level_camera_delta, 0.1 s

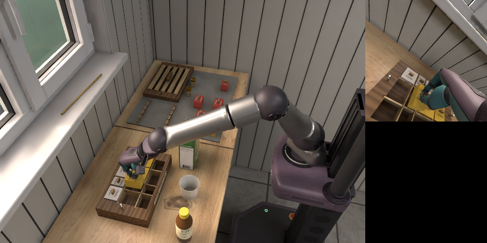R -189 925 688, -1 100 0, -95 -1 30, 0, tips 16 35 125, 17 51 125, 6 45 63, -10 43 56, -22 41 51. Base. Camera 1052, 0 69 72, 100 1 0

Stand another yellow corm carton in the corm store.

R498505500500503501501t503515495i501494497m500500500r500500500l500500500 B500500500
